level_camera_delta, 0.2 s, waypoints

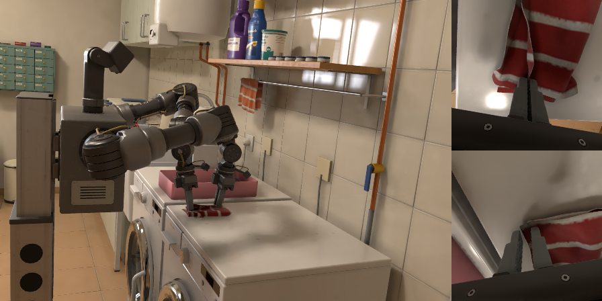R 13 502 1619, -15 99 4, 35 9 -93, 14. L -88 502 1548, 20 98 -8, 35 -14 -93, 2. Base. Camera 1375, 2 18 98, 100 -8 0

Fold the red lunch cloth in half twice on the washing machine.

R500500500500500500500 L499499502499500500498 B500500500
